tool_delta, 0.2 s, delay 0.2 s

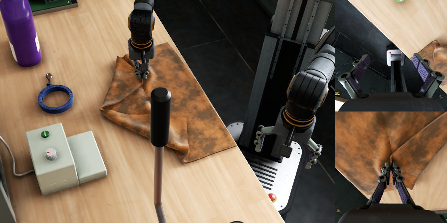R -49 1077 1097, -1 100 9, -99 0 -11, 4. L 303 899 647, 0 100 0, -92 0 39, 106. Camera 1103, 3 75 66, 100 -3 0

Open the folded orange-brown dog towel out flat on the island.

R499504486501497500496 L500500500
